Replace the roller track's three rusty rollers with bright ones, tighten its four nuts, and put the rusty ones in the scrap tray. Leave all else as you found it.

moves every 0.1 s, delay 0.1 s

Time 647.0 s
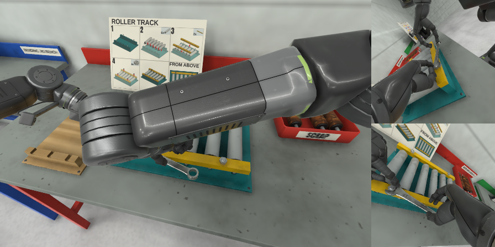C545 R489585308500600500547500588022t515529624i523565625m506567625r490540566l479539559e556523288 L451597332527596496405527518000t532422595i529390621m505460564r490462559l478463555e378548276

Rt499495501i501503501m500502501r500500501l500500501
Rr500500501
L500501498
Rt500498501 Li499507503
L500502499
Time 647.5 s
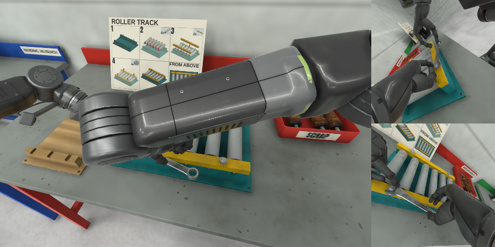C545 R489585308500600500547500588025t515527624i524566626m506567625r490540566l479539560e556523288 L451596332527596496405527518000t532422595i529390621m505460564r490462559l478463555e378548276

hold
hold
R507503495
R512508491500501500500 Li500507502
R515510490
R514509491500501500500e509500500
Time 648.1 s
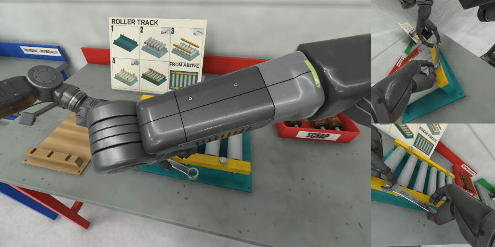C545 R492587306500600500547500588025t515527625i524566626m506567625r490540566l479539560e558523288 L450596332527596496405527518000t532422595i529390621m505460564r490462559l478463555e378548276

R510505494
Li499507502
hold
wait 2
R501500499 L501501498
R500502499
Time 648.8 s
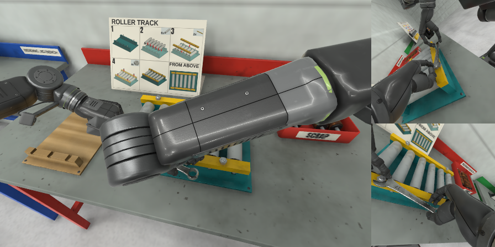C545 R495590305500600500548500588025t515527625i524566626m506567625r490540566l479539560e560523288 L450597332527596496405527518000t532422595i529390621m505460564r490462559l478463555e378548276

R500504499 L500502499
R501505499
R501505499
R501505499 L500501499
R500504499e500510504
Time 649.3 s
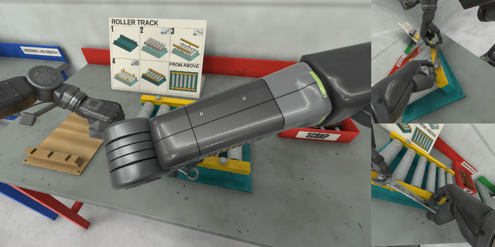C545 R495592305500600500548500588025t515527625i524566626m506567625r490540566l479539560e560525289 L451597332527596496405527518000t532422595i529390621m505460564r490462559l478463555e378548276

L500502499e500500500
R501500499e500506502
hold
L501502498
Li500506503
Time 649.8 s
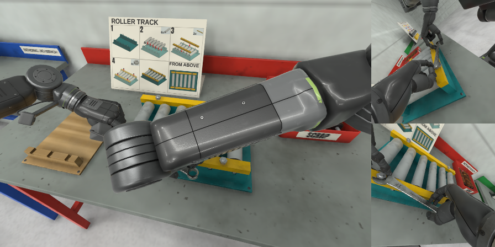C545 R495593304500600500548500588025t515527625i524566626m506567625r490540566l479539560e560527290 L450596332527596496405527518000t532422595i528391621m505460564r490462559l478463555e378548276

Rt500504500i500496500m500498500
Rt500505500m500495500
R501499500t500502500i500499500m500499500 Li500505502
Rt501504499i499498499m500499499r500500499l500500499 Li500507502
Rt501508497i499496498m500498498r500500497l500500497
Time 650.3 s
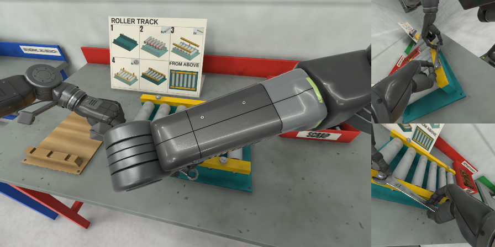C545 R495593304500600500548500588019t515531625i524564626m506564625r490540566l479539560e560527290 L451596332527596496405527518000t532422595i529391622m505460564r490462559l478463555e378548276

Rt501513496i499492498m500494498l501500497 Li500506502
Rt501512496r500500497 Li500504501
Rt501510497i499493498m500495499r500500497l501501498 L500501499
Ri499493498l501500498
Rr500500497l500500498
Rl500500498 L501502498
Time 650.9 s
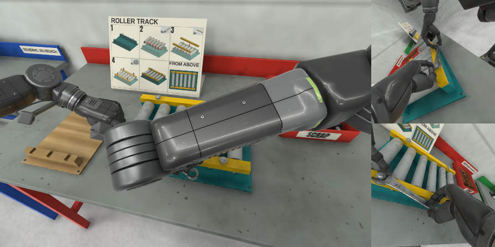C545 R495593304500600500548500588012t515535623i524562625m506562624r490540561l479540555e560527290 L450596332526596495405527518000t532422595i529391622m505460564r490462559l478463555e378548276

Rt501511497r500501497l500500498
L500501498
Rr500501498l500501498
Li500504501
L501502499
Ri499493498m500495498r499501499l500501499
hold
Rt501513496i499491498m499494498r500502499
R499499497500502500500t502517494i498490497m499492497
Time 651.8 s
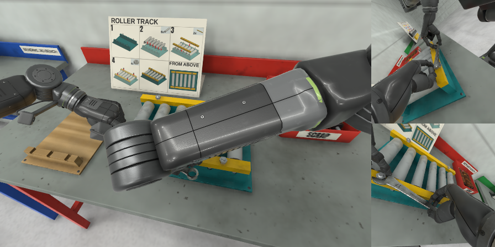C545 R495593304500600500548500588012t515535623i524562625m506562624r490542556l478541551e560527290 L450596332526596496405527518000t532422595i529390621m505460564r490462559l478463555e378548276

R498499495500504500500r500501500
R498500494500504500500t502518494i498488496m500491497
R498500493500504500500 Li499504502
R497499493500504500500
R497499493500505500500
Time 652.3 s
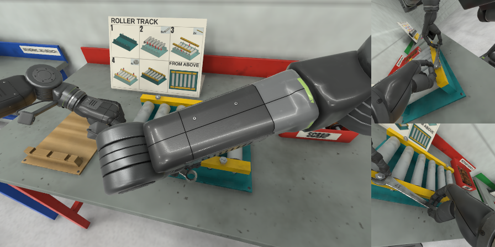C545 R494593303500600500553500585011t515536623i523562626m506562625r490543556l478541551e558527290 L450596332526596496405527518000t532422595i529390621m505460564r490462559l478463555e378548276

R498499494t502516494m499490496
R499500496t502513495
R501500500500500500500t501508497i499494498m500494497
Rt501509496i499493498m500493497l500500501 Li499505502
Rt501511496
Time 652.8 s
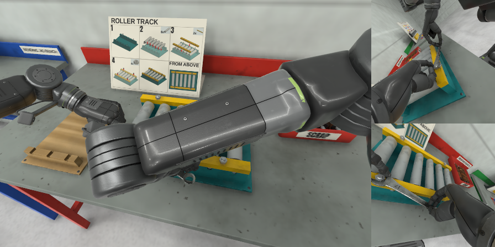C545 R494592302500600501557499582003t516542622i523558624m506560625r490543556l478541551e556527290 L450596332526596496405527519000t532422595i529390621m505460564r490462559l478463555e378548276

Rt502512495
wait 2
Rt501511495
Rt501504498i500498499m500497498r500498502l501500501
Rt500492501i501505500m500503500r500496505l501499503
Rt499486502i501509501m500507501r500498508l501498506
Rt499484502i501510501m500507501l500499504
Rt500491502i500508501m500505501r500500504 Li499506501
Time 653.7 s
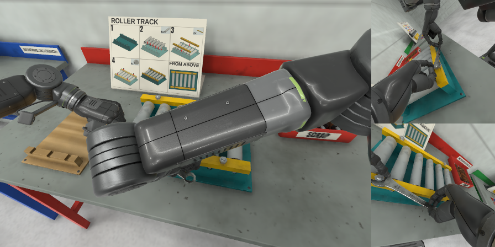C545 R494592302500600501557499582007t516538622i523559624m506561624r490540560l479541554e556527290 L450596332526596496405527519000t532422595i529390621m505460564r490462559l478463555e378548276

Ri500503500m500501500r500500502l500500502 L501501499
Ri500499500
R501499499t500501500r500500501 Li499506502
Rl500500501 L500501499
hold
Rl500499501
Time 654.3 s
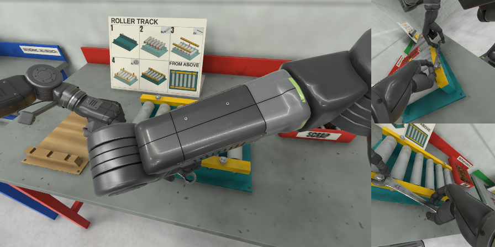C545 R494592302500600501557499582026t515527625i524567625m506567625r490540566l478539559e556527290 L451596332526596496405527519000t532422595i529390621m505460564r490462559l478463555e378548276

L500502499
R501499500500499500500 Li499506503
R500500502500497500500
R500501503500495500500 Li499507503
R501502502
R501502500
R501503498
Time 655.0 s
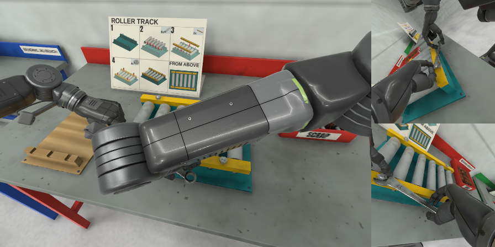C545 R494593303500600501553499585026t515527625i524567625m506567625r490540566l478539560e557528290 L450596332527596496406527519000t532422595i529390621m505460564r490462559l478463555e378548276

R500502498
hold
L501501499
hold
L501502499
Rt500505500i500496500m500496500 L500502499
Rt500506500i500495500m500495500 Li499507502
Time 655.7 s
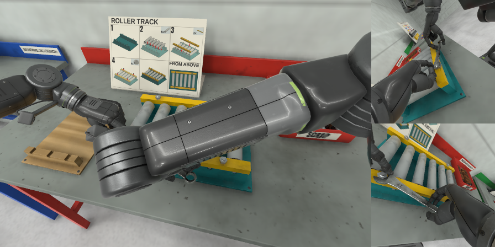C545 R493594303500600501553499585026t515527625i524567625m506567625r490540566l478539560e557528290 L451596332527596495405527519000t532422595i529390622m505460564r490462559l478463555e378548276

Rt500506500i500495500m500495500
Rt500506500i500495500m500495500
Rt500505500i499500500m500498500
Rt500504498i499498499
Rt501509497i499495498m500496498r500500498l501501498
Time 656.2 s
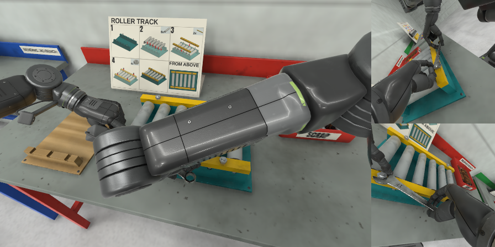C545 R493594303500600501553499585014t515533625i524562626m506562626r490540566l478539560e557528290 L450596332527596495406527519000t532422595i529390621m505460564r490462559l478463555e378548276

Rt501513495i499492498m500493497r500500497 Li500506502
Rt501513496i499492498m499493497r500500497l501500497
Rt501513496m499493497r500500497l501500497
Ri499493498r500500497
Ri499493498r500500497l500500498
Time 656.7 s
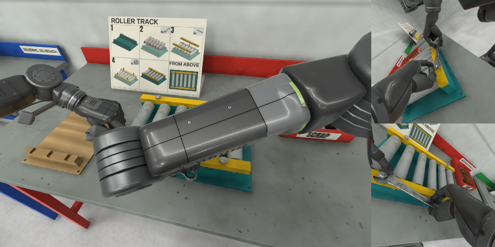C545 R493594303500600500553499585002t516541623i523559625m506556623r490540562l479539556e557528290 L450596332527596495406527518000t532422595i529390621m505460564r490462559l478463555e378548276

Ri499493498r500500497l500500498 Li499506502
Ri499493498m500498500l500500498
Rt500507498r500501497l500501498
Ri499493498l500501498
Ri499492498 L501501499
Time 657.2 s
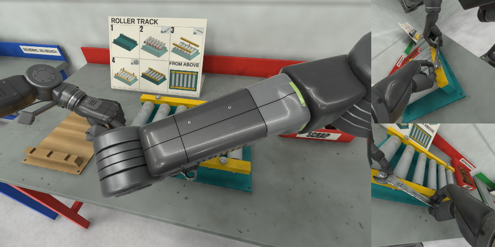C545 R493594303500600500553499585001t515541623i523558625m506555623r490540558l479540553e557528290 L450596332527596495406527518000t532422595i529390621m505460564r490462559l478463555e378548276

Rt500505498i500495498
R501498500t500501500i500499500m500499500r500500501l500500501
R501497500t500499500i500501500m500501500 L500502498
Rt500499500i499502500m500502500
Rt500499500i499502500m500503500
Rt500498500i500502500m500503500
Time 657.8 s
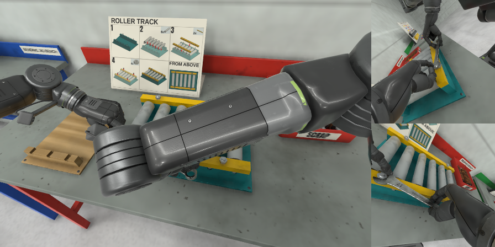C545 R494594303500600501553499585004t515539623i523560625m506556624r490541558l478541553e557528290 L450596332527596496405527518000t532422595i528390621m505460564r490462559l478463555e377548276

Rt500498500i500502500m500503500 L501501499
Rt501498499
L501502499
Rm500500499
Rt500496501i500503500m500503500r500500501l500499501 L500501499
Rt499488501i501509500m500511500r500500503l500500503 Li500505502
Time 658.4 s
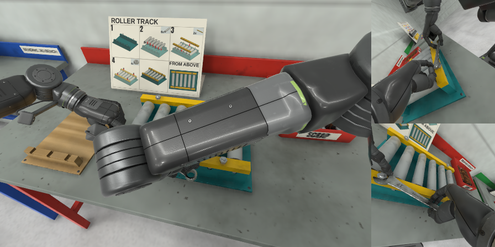C545 R494594303500600501553499585011t516536623i523563625m506561624r490541558l478541553e557528290 L451596332526596496405527518000t532422595i528391621m505460564r490462559l478463555e378548276

R501498499t499488501m500513500r500500504l500500503
Rt500491501m500509501l500500503 L501502499
Rm500502501r500500502
Rr500500502l500500502
Rt500499500r500500502 L500501499
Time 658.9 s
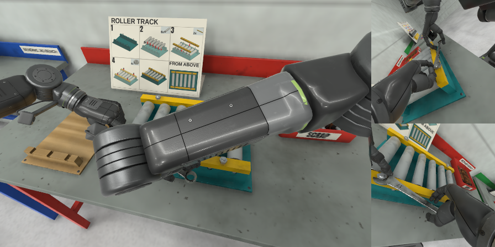C545 R494593303500600501553499585036t515522624i524572625m506573625r490540563l478540557e557528290 L451596332526596496405527518000t532422595i529390621m505460564r490462559l478463555e378548276

Rr500500503l501499502
Rl501499502 Li500506501
hold
hold
R501499498 Li499507502
R503499497 L500502499
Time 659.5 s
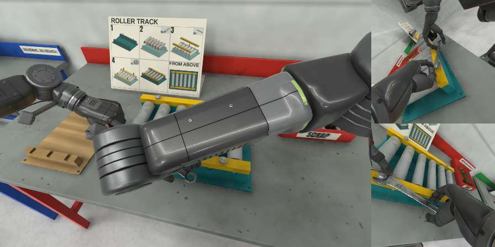C545 R494593303500600501553499585036t515522624i524572625m506573625r490540566l479539560e557528290 L450596332526596496405527518000t532422595i529390621m505460564r490462559l478463555e378548276

R505499496
R506499496 L500501499i499507503
R506500496
R505500496 L500502499
R506499496 Li499506502
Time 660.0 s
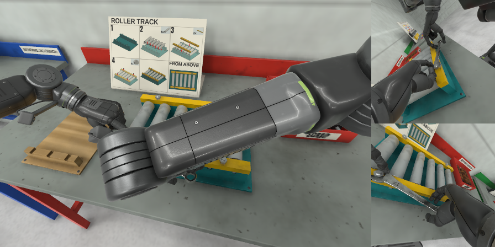C545 R496593302500600501553499585036t515522624i524572625m506573625r490540566l479539560e559528290 L450596332526596496405527518000t532422595i529390621m505460564r490462559l478463555e378548276

R506499496
R506499496 L501501499
R506499496
R506499496
R506499496 L500502499
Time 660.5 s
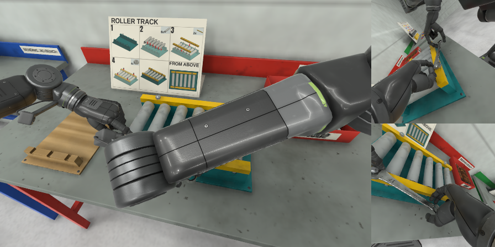C545 R498593300500600501553499585036t515522624i524572625m506573625r490540566l479539560e561528290 L451596332526596495405527518000t532422595i529390621m505460564r490462559l478463555e378548276

R505499496 Li500506503
R505498496
R505498496
R505499497 Li499506502
R503499498 L501501498
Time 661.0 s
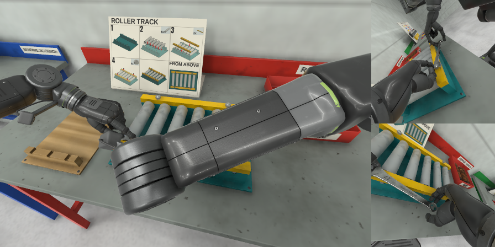C545 R501593298500600501553499585036t515522624i524572625m506573625r490540566l479539560e563528290 L450596332527596496406527518000t532422595i529390622m505460564r490462559l478463555e378548276

hold
Li500504501
L500502499i500504501
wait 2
Rt500505500i500495500m500495500
hold
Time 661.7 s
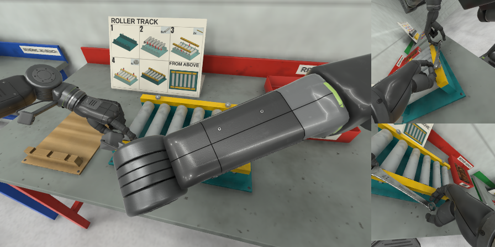C545 R501593298500600501553499585035t515522624i524572625m506572625r490540566l479539560e564527290 L450596332526596496405527518000t532422595i529390621m505460564r490462559l478463555e378548276

Ri500495500m500495500
Rt500504500i500495500m500495500
Rt500504500i500495500m501495500 Li499506502
Rt500504500i500494500m501495500
Rt500503499i499497499m500499499
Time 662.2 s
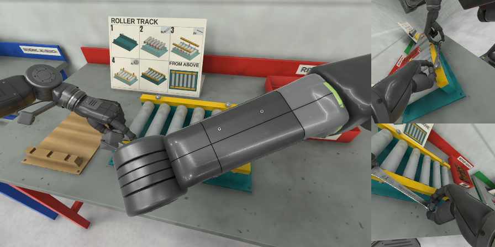C545 R501593298500600501553499585022t515528625i524564626m506565626r490540566l479539560e564527290 L450596332526596496405527518000t532422595i529390621m505460564r490462559l478463555e377548276

Rt501510497i499495498m499496498r500500498l500500498
Rt502517495i498492497m499493497r500500497
Rt501513497i499493498m500494498l501500497
Rt501513497i499492498m500493498r500500497
Rr500500497l501500497
hold
Rt501513496m500493497r500500497l500500498 Li500506502
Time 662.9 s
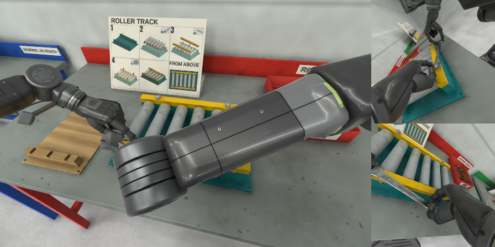C545 R501593298500600501553499585020t515530624i524564626m506564625r491540562l480539556e563527290 L450596332526596496405527518000t532422595i529390621m505460564r490462559l478463555e377548276

Rl500500498
Rr499500497l500500498
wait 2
R500499498r500501499l500501499
R499499496500502500500
R498499494500503500500
